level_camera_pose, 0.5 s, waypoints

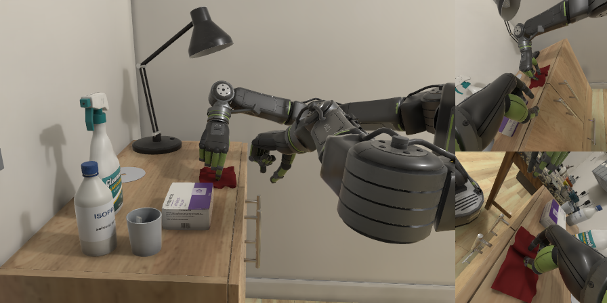R -26 386 969, -10 99 0, -3 0 -100, 6, tips 15 31 124, 15 62 125, 7 44 67, -10 41 59, -22 41 54. L 90 314 795, -20 94 28, 55 34 -76, 10, tips 15 -29 124, 15 -64 126, 7 -44 74, -10 -40 66, -22 -39 60. Camera 405, 0 32 95, 100 0 0
R493597492490599500497500400006t500500500i500500500m500500500r500500500l500500500 L523578449480594528555534424010t500500500i500500500m500500500r500500500l500500500

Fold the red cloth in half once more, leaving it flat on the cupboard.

R494596493490600500502500400021t500491501i500509501m499500506r500498505l501498505 Lt500500501l500500501
